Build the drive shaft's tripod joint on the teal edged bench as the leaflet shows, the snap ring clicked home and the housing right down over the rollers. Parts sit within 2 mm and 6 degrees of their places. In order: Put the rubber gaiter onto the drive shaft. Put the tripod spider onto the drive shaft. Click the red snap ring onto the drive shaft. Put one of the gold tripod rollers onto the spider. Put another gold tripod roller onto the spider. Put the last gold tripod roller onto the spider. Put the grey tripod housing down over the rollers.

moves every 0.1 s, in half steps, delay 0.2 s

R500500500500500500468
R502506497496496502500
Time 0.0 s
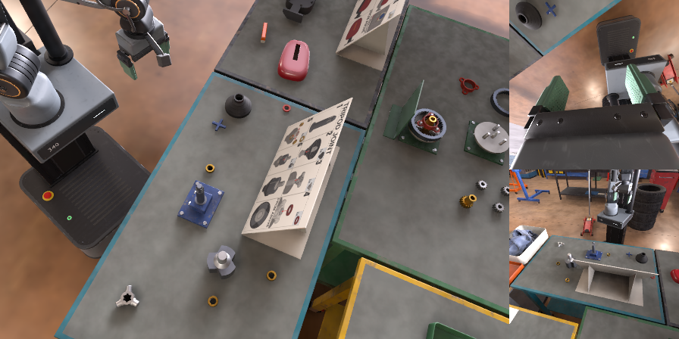C564 R455698415500600500434500425094e371646422

R504514490491492506500
R508524484485486509500
R511532478478480512500
R515536476476478513500
R515534476474476515500
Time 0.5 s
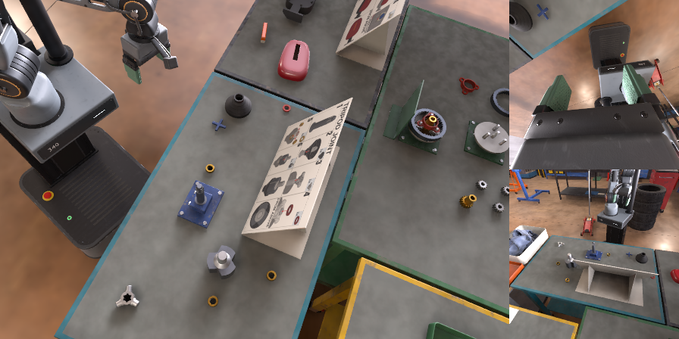C564 R456702412495599491440490420081e374647422

R515532476474474515500
R515530479476474516500
R514528481476476516500
R516526482476476516500
R518524483476474516500
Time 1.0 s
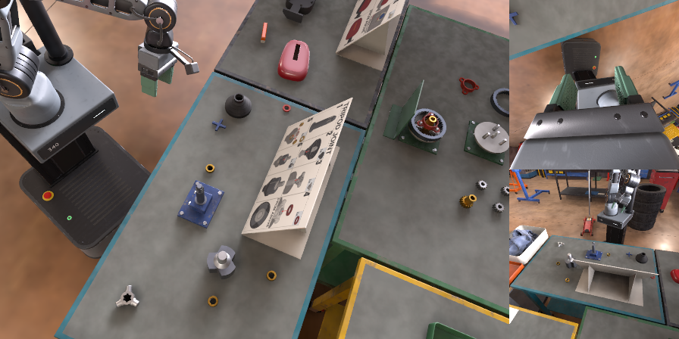C564 R460711405486593466464463414062e383649423

R518522483476474516500
R518520485477474514500
R519520488479474515500
R522520490478474517500
R524518491478474517500
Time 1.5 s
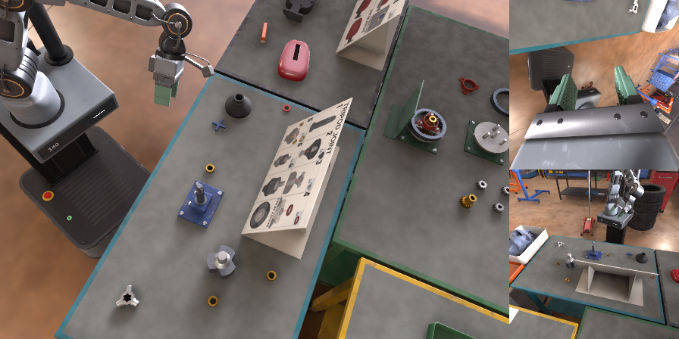C564 R465717401484580442492441420062e392652425

R525518494478474517500
R525518497478474517500
R529518499479474515500
R528516501479472515500
R528516503478472517500
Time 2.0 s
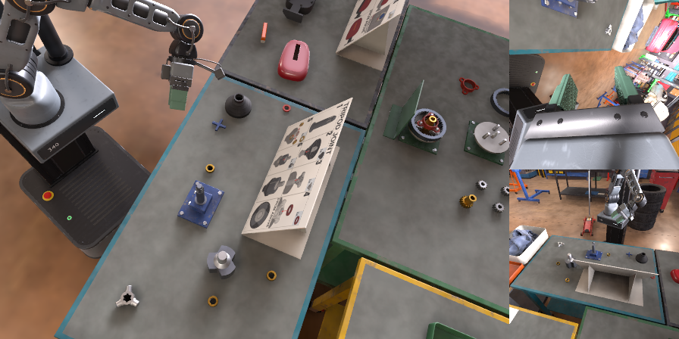C564 R472722399489563423522426436062e400656428

R528518503478474517500
R530516504480474518500
R529516506480474518500
R529516511479474515500
R531518514479474515500
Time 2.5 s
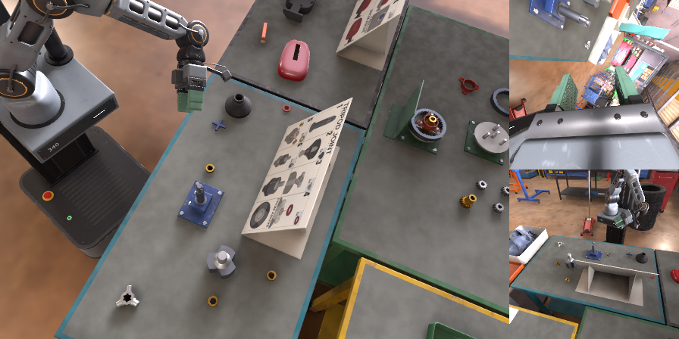C564 R480727400501545411548422461062e407661431

R531518519478474517500
R531520522478472517500
R530520523478472517500
R532518524478474517500
R532518529478474517500
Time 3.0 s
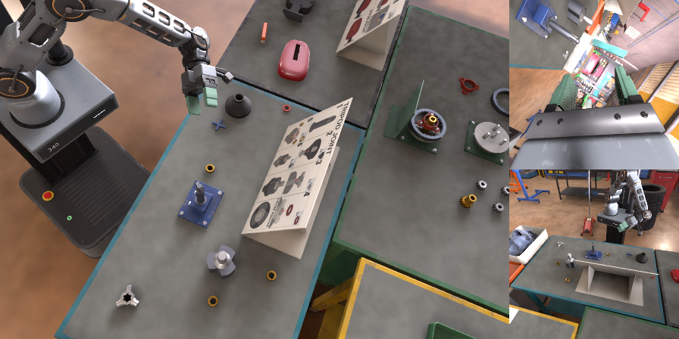C564 R489732405519527406567426492062e413667436

R530520532479474515500
R527522533479474515500
R527522536478474517500
R528524538478474517500
R526528542479472515500
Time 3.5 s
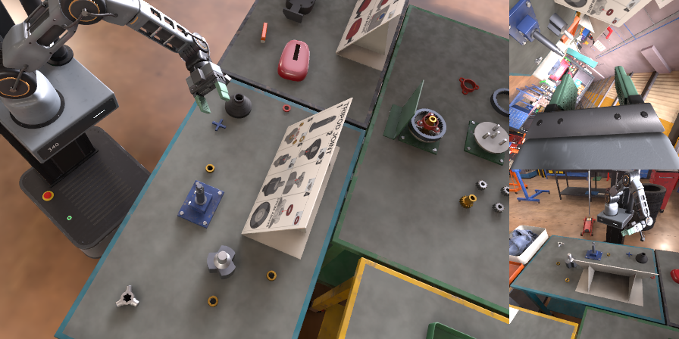C564 R497738413539512409576440525062e418673440

R525530543477472514500
R523530542477474514500
R521530546477474514500
R521532550477472514500
R517534553477472514500
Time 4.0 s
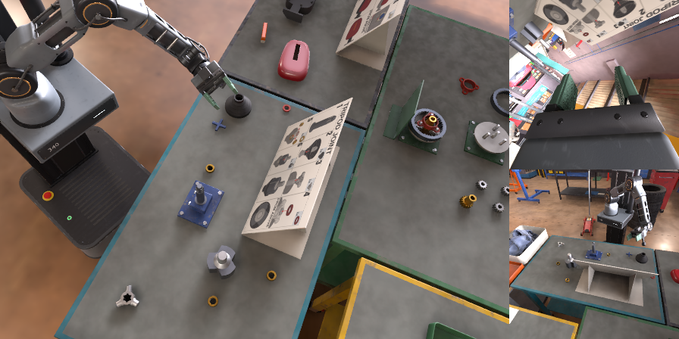C564 R504745425560501420573460555062e422681445

R514536553477472514500
R509536555477472514500
R506538555478472512500
R504536554479474511500
R502532546482480510500
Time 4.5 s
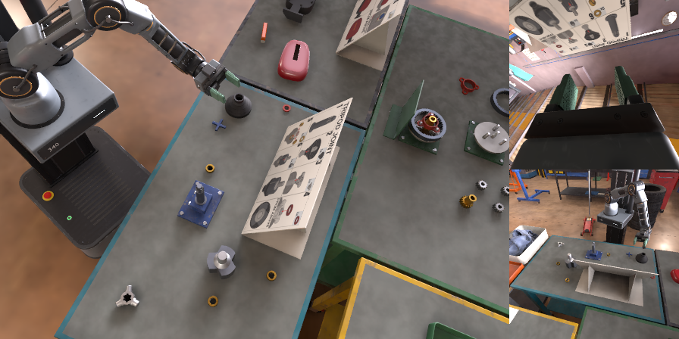C564 R508755440580494440559484579062e425688451

R501526536487484506500
R499520525491488504500
R498510515493492503500
R499504506
hold
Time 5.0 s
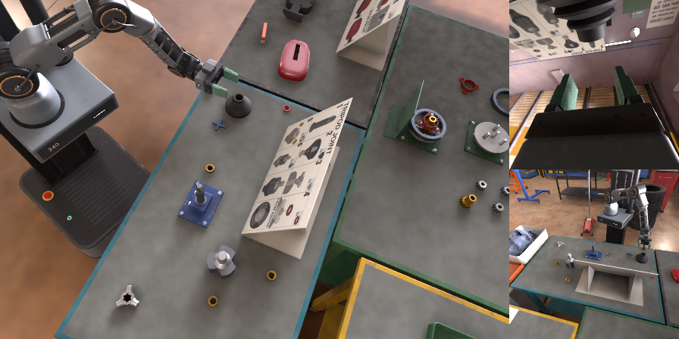C564 R509763451589493454546499589062e426694455

hold
R501500498500500500488
R507502497
R514504497
R520510494
R523516493
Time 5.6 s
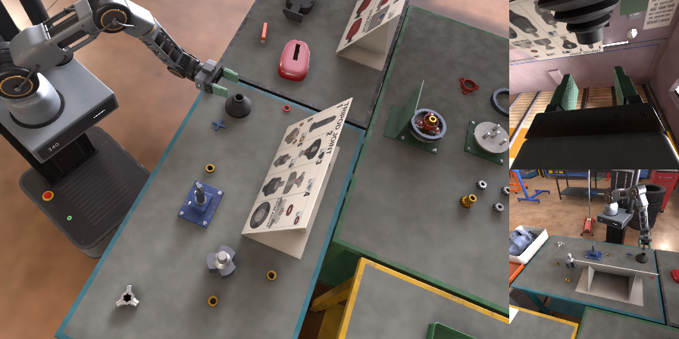C564 R509763451589493455545500589056e426694455

R523522493
R520524494
R516526493
R510524495
R505518496
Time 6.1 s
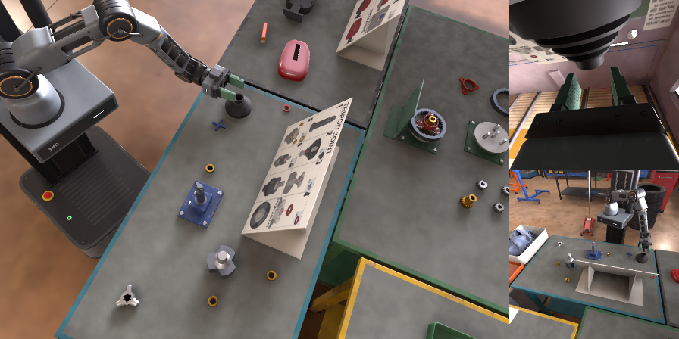C564 R515768449589493455545500589050e429701453

R503514499
R502512501
R499510502
hold
hold
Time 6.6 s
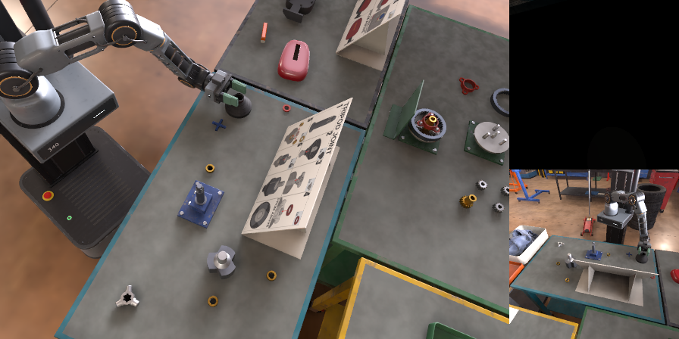C564 R517773449589493455545500589050e431706453

hold
R500500500500500500460
R500500500500500500460
R500500500500500500460
hold
R500500500500500500460
R500500500500500500466
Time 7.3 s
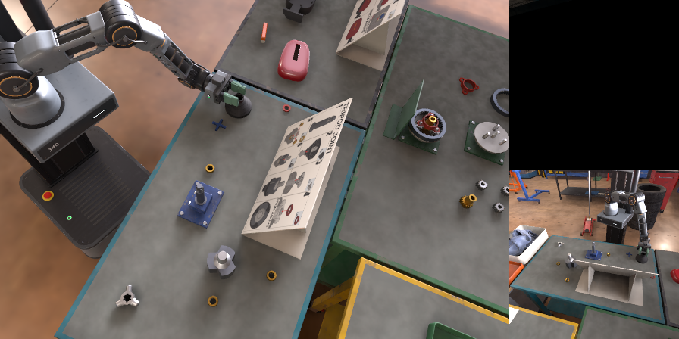C564 R517774449589493455545500589038e431706453

hold
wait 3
R501486498504500498500
R503472495509500496500
R502460485517502492500
R501456475523504489500
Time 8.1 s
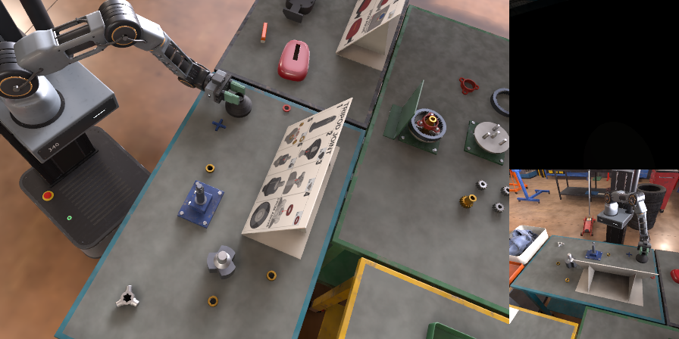C564 R517772449589493455545498589034e431705453

R503456469529504487500
R500460465531504484500
R498464461532506482500
R498470461532506482500
R498474461532506482500
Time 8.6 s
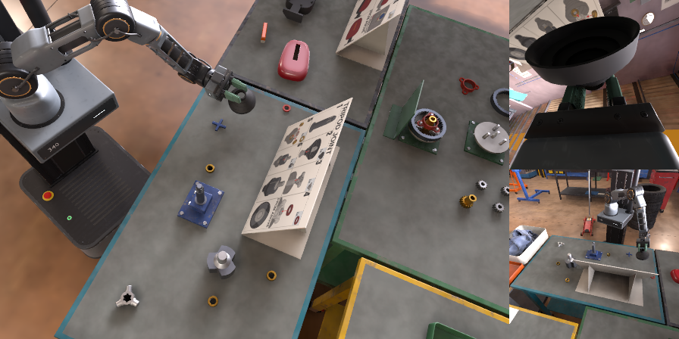C564 R518760441587494451546470584034e429695449

R496476460532506482500
R496478460532506482500
R496480460533506480500
R495482459531506479500
R494482456530508481500
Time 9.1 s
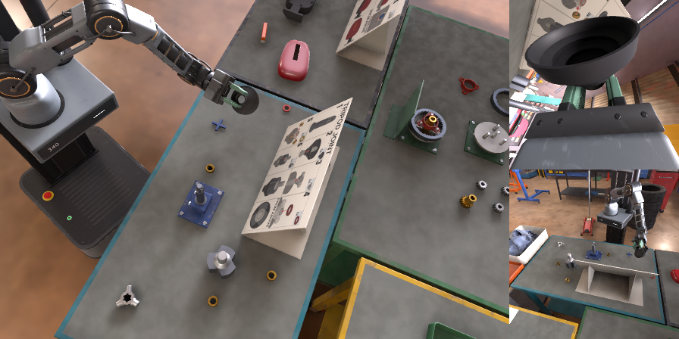C564 R517754430583496444542438567034e427688444

R493484458530508481500
R492484460530508478500
R491488461530506478500
R491488461530506478500
R491488461528508477500
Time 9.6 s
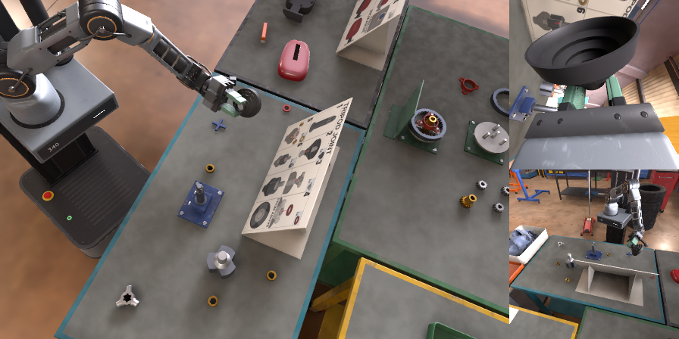C564 R515750418578497438531414542034e426684439

R489490460528508477500
R490490459528508477500
R489490460528506477500
R487492459528508477500
R487492459528508477500
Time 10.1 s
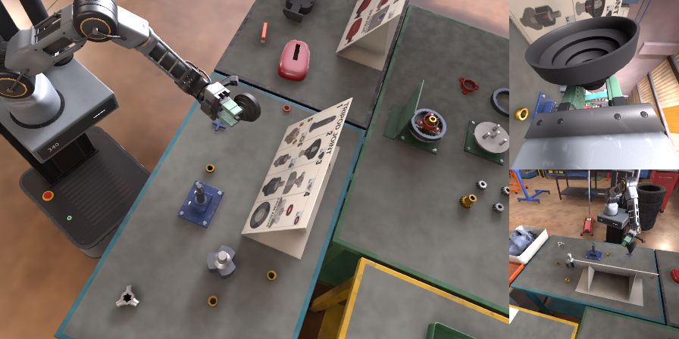C564 R512747407573499432512402514034e425680434

R489492460527508475500
R486494461527508475500
R485496463525508475500
R485494463525508475500
R485496463526508473500
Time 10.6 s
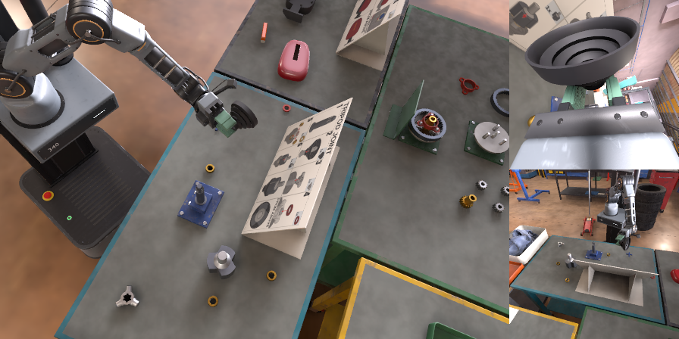C564 R508745396568501427489401488034e423677429

R484496462526508473500
R485496463525508475500
R485496463524508472500
R484496465524508472500
R482498463524510472500
